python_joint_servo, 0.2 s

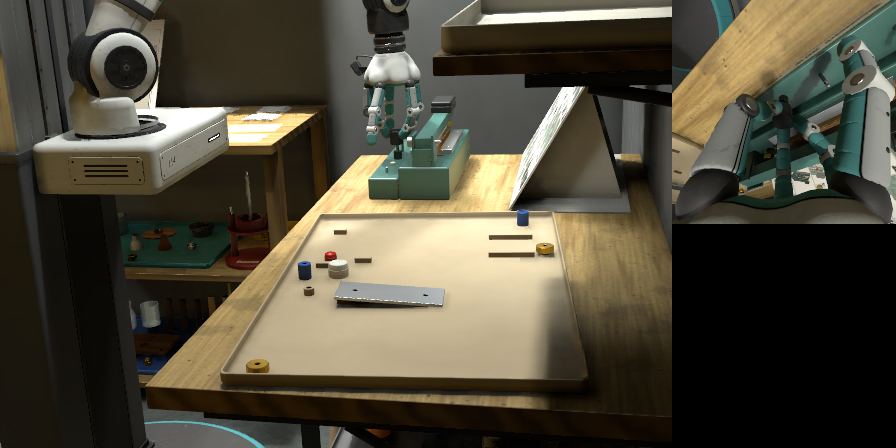R joints -46 27 103 -3 49 48, 442 375 95, 4 -2 -100, 100 0 4, 19, tips 0 -17 146, 88 -29 145, 10 14 146, -12 15 147, -89 -29 145. Torso joints 563. Base. Camera 762 -1355 438, -24 93 -29, 97 23 -6
arm.servo_j([-0.796, 0.471, 1.796, -0.058, 0.864, 0.838])
arm.gripper.move(0.019)
arm.move_thumb(0.000, -0.017, 0.146)
arm.move_index(0.088, -0.029, 0.145)
arm.move_middle(0.010, 0.014, 0.146)
arm.move_ring(-0.012, 0.015, 0.147)
arm.move_little(-0.089, -0.029, 0.145)
torso.move(0.563)
base.move(0.000, 0.000, 0.000)

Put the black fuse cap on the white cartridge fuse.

arm.servo_j([-0.796, 0.489, 1.794, -0.058, 0.855, 0.837])
arm.gripper.move(0.004)
arm.move_thumb(-0.001, 0.000, 0.136)
arm.move_index(0.089, -0.029, 0.145)
arm.move_middle(0.004, 0.004, 0.140)
arm.move_ring(-0.005, 0.000, 0.138)
